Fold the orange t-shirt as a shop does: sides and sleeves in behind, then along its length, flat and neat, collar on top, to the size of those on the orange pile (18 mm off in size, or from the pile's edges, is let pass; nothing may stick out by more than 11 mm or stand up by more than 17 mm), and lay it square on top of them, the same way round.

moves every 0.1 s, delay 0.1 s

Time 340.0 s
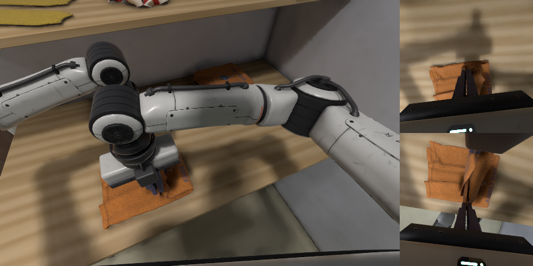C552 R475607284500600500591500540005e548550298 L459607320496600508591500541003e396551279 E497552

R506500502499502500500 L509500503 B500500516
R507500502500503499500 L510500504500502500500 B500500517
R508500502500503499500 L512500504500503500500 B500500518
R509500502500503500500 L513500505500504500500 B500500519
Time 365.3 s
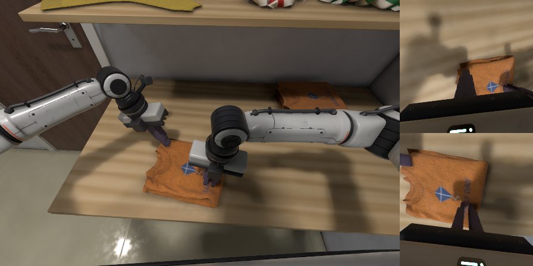C552 R508625296491600502597509479012e589559292 L474622330532595503593469480000e397559277 E497552

L500506500
hold
L500502500
hold
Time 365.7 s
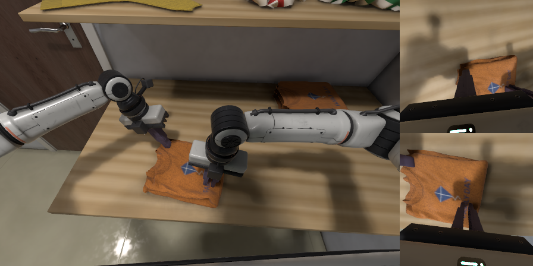C552 R508625296491600502597509479012e589559292 L474624330532595503593469480000e397560276 E497552

L500502500
L500502500
L500502500
hold
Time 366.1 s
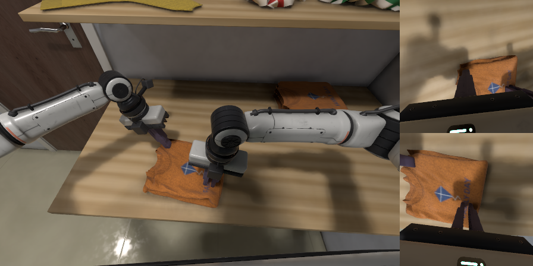C552 R508625296491600502597509479012e589559292 L474624330532595503593469480000e398560276 E497552

L500502500
hold
L500502500
hold
L500503500
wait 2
B499500500
B490500500
B475500500
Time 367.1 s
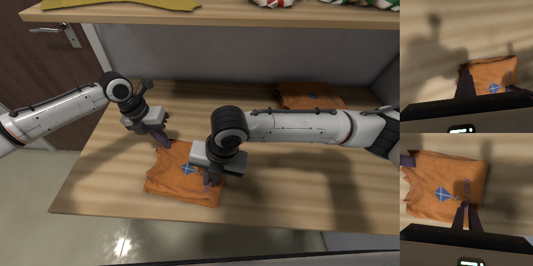C552 R508625296491600502597509479012e589559292 L474625330532595503593469480000e398561276 E497552

B462500500
B457500500
L500502499 B463500500
B478500500
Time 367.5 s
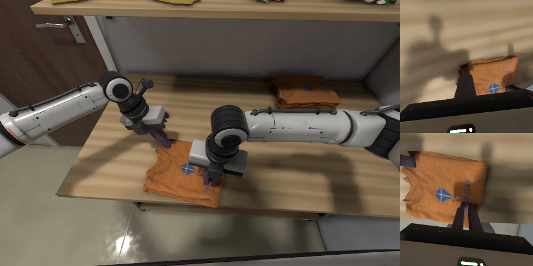C552 R508625296491600502597509479012e589559292 L474625330532595503593469480000e398561277 E497552

hold
hold
hold
hold
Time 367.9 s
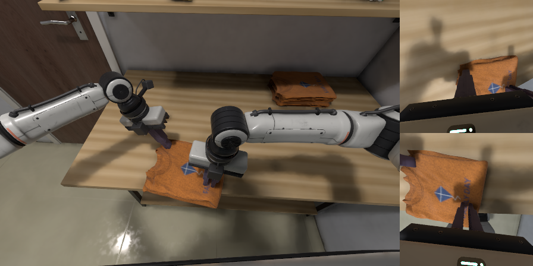C552 R508625296491600502597509479012e589559292 L474625330532595503593469480000e398561276 E497552

hold
hold
R501501500 L501501500
R504501499500499500500 L503501499
R506502499 L505502497500499500500
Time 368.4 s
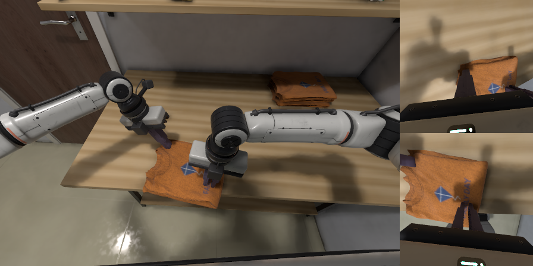C552 R508625295491600502597509479012e589559292 L474625330532595502593469480000e398561276 E497552

R508503498500499500500 L506502496
R509503497500499500500 L507502495500499500500
R510502496500498500500 L509502494500498500500
R511503496 L510502493
